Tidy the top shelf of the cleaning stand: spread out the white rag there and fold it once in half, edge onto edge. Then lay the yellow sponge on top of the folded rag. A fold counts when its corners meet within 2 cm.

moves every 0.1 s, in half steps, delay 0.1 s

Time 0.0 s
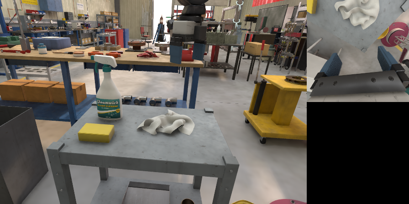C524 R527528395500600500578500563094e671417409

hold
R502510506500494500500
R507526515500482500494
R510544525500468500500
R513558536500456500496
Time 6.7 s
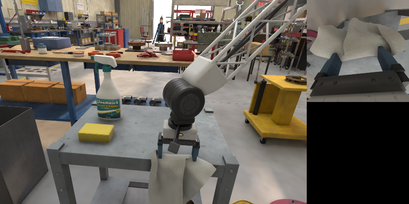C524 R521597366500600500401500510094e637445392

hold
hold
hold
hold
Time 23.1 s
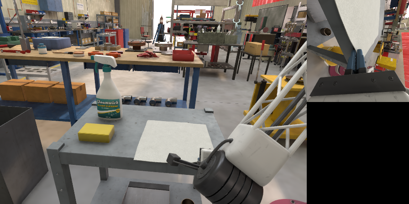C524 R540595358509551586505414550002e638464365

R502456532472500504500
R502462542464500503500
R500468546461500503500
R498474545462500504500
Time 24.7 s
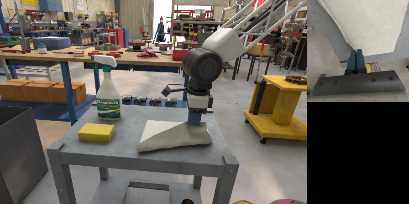C524 R535578386500600497510503599002e660435403

R502500547462500504500
R505504555462500504500
R511516563462500504500
R516524569461500503500
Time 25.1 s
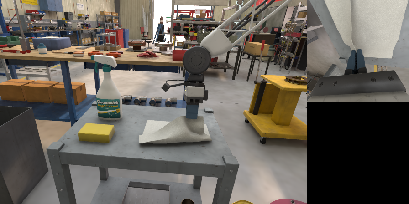C524 R536579397497595470510530595002e662435413

R520530571461500503500
R522536569462500504500
R529544559462500504500
R533548545464500503500
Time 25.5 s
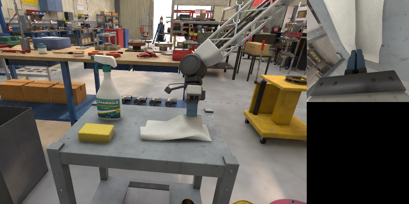C524 R540586411494583445508556583002e660439424

R532544528471500502500
R526536513480500503500
R515522503490500500500
R506506501
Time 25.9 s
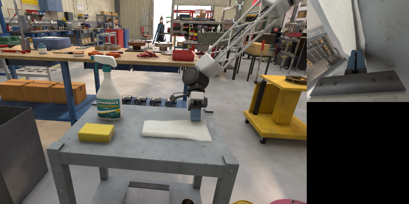C524 R547594417492571430507570571002e657445432

R503500500500500500500
R500500500
hold
hold
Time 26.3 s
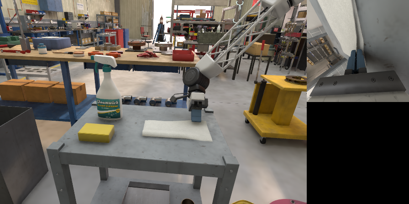C524 R547594417492571430507571570002e657446432

R500498503500500500510
R501496507500500500513
R503494513
R503494520500500500516
R502490529
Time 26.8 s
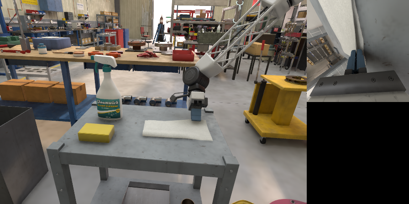C524 R547594418492571430507571571002e657445433

R503486536502500499511
R502474534514500499500
R498462532530500496513
R486444524546500494500
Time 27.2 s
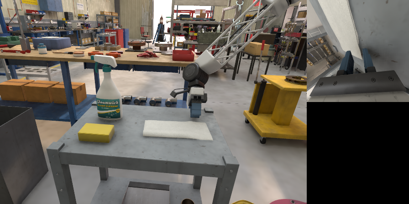C524 R548591425493574433508568573026e659443434

R473440511555500495508
R448452480546500497500
R427474453530500496508
R417488440520500497500
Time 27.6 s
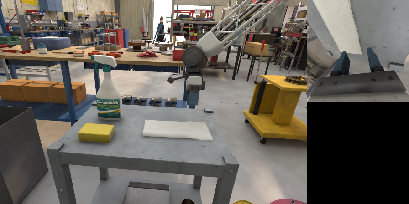C524 R542579427495592461510539591047e664435428

R416492439519500498508
R418492438520500499500
R418492438520500499508
R416490439519500498500
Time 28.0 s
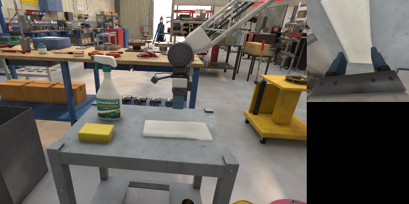C524 R526577416498596474510526596063e653439420

R416492439519500498507
R414492443520500499500
R412494447520500499507
R407496456517500499500
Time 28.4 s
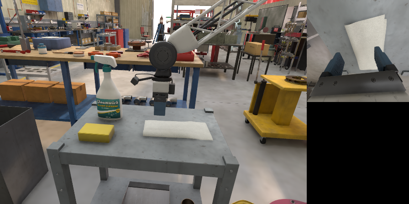C524 R506575401499599490511510599079e641446411

R402498463514500499503
R401500474507498499500
R398502481
R394504492
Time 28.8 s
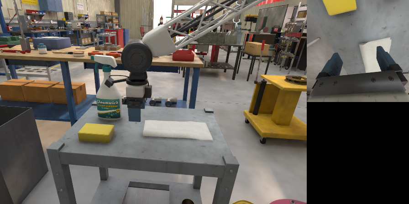C524 R485574393500600500510500599089e626458405

R394508498500498500504
R402508501
R413508503
R431504503500498503500
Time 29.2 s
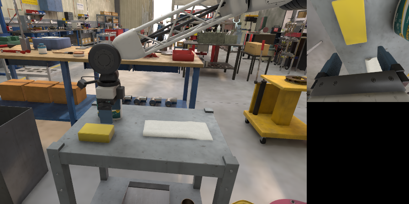C524 R463576392501600500509500600093e610474404

R453504502
R474500500
hold
hold
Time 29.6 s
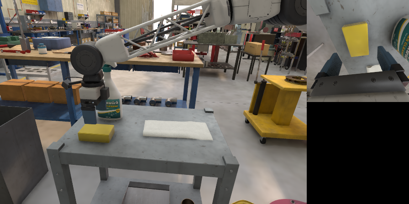C524 R452576392500600500508500600093e602484404

hold
R500516500
R500534500
R500554500
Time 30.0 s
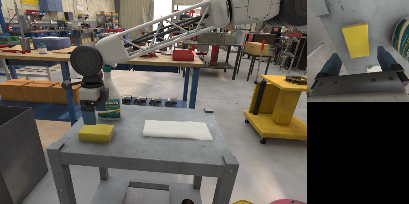C524 R452578392500600500508500600093e602484404

R500558500
R502558499
R500548500
R500540500
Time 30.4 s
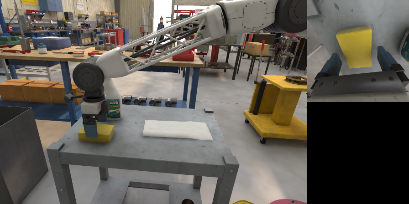C524 R452589392500600500508500600093e600489404

R501530502
R500516500
hold
hold
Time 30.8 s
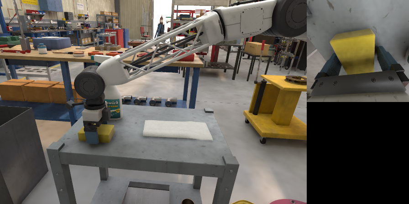C524 R452595392500600500508500600093e599492404

R500500500500500500465
hold
hold
hold
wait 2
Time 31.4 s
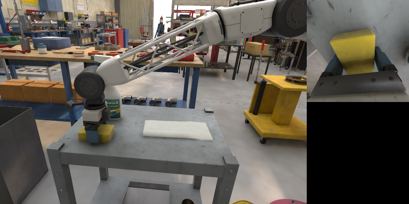C524 R452595392500600500508500600070e599492404

hold
hold
R500498500
R500486500
R500470500
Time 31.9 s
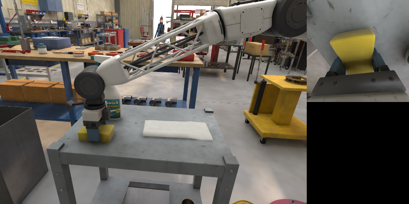C524 R452595392500600500508500600061e599492404

R500454500
R500450500
R500456500
R500468500
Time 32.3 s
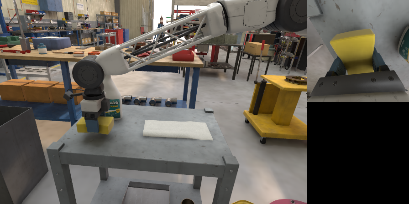C524 R452586392500600500508500600061e600488404

R500482500
hold
hold
R523498500
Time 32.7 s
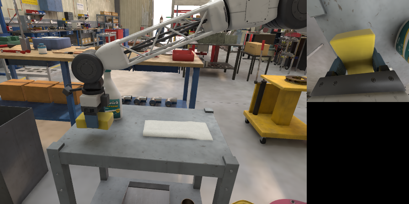C524 R452582392500600500508500600061e601486404

R547496501
R570494501e552442502
R588494502
R601492505
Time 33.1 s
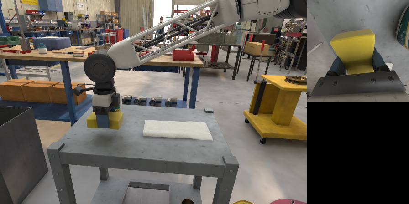C524 R461582392500600500508500600061e607478404

R605492507
R607496510
R606496515
R605498524
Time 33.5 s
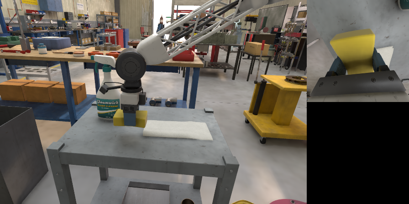C524 R483581394499600500508500600061e623462405

R604498528
R603500531
R601502535
R598504537
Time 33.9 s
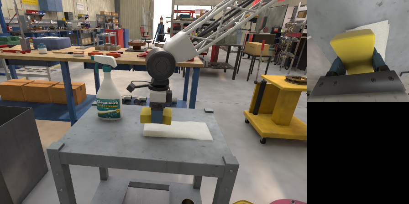C524 R508581400499600500508500600061e639449408

R591510535499498498500
R565526525
R538546513
R517550505502500499500
